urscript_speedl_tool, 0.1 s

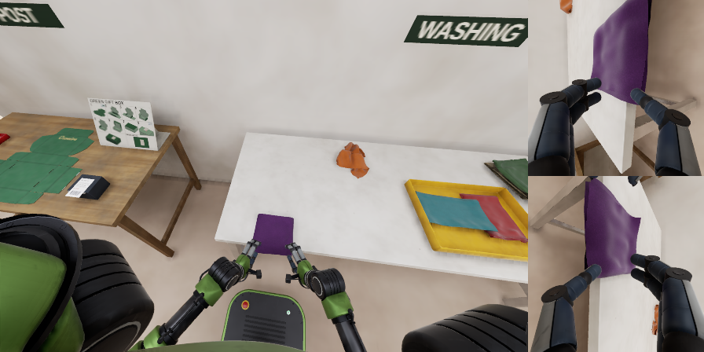R 110 801 217, -38 51 77, -4 -84 54, 41, tips 0 -30 146, 12 28 147, -12 29 147. L -35 807 232, 43 54 73, -11 83 -55, 41, tips 0 30 146, 12 -29 147, -12 -28 147. Base. Head 8 52. Camera 861, 0 79 62, 100 0 0

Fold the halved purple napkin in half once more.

speedl(in_tool([0.005, -0.065, 0.005, -0.18, -0.18, 0.17]), a=5) # right
rq_move(160) # right
set_thumb([0.000, -0.023, 0.000]) # right
set_index([0.000, 0.026, 0.000]) # right
set_middle([0.000, 0.027, 0.000]) # right
speedl(in_tool([-0.007, 0.047, 0.003, 0.17, 0.10, 0.02]), a=5) # left
rq_move(160) # left
set_thumb([0.000, 0.024, 0.000]) # left
set_index([0.000, -0.020, 0.000]) # left
set_middle([0.000, -0.026, 0.000]) # left
set_base([0.000, 0.000, 0.00])
set_head([0.00, 0.00])
